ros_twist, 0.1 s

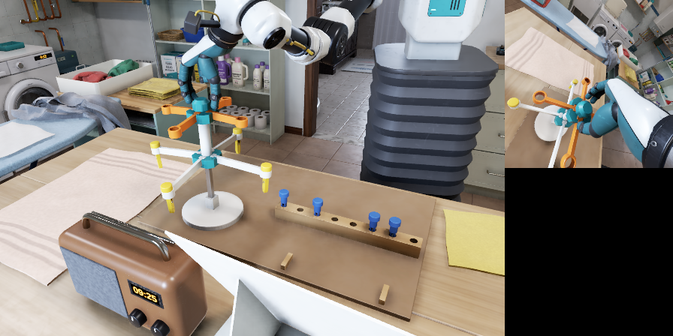R 525 -528 297, 0 0 -100, -42 -91 0, 51, tips 15 14 125, 23 82 125, 6 79 126, -10 40 62, -21 39 56. Base. Camera 1230 -238 553, -84 -23 -49, -24 97 -4

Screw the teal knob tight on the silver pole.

twist: {linear: {x: 0.003, y: -0.005, z: -0.001}, angular: {x: 0.05, y: -0.07, z: 0.17}}
gripper: {position: 0.049}
thumb: {thumb_x: 0.000, thumb_y: 0.000, thumb_z: 0.000}
index: {index_x: 0.000, index_y: 0.000, index_z: 0.000}
middle: {middle_x: 0.000, middle_y: 0.000, middle_z: 0.000}
ring: {ring_x: 0.000, ring_y: -0.001, ring_z: 0.009}
little: {little_x: 0.000, little_y: 0.000, little_z: 0.000}
cmd_vel: {linear: {x: 0.000, y: 0.000}, angular: {z: 0.00}}
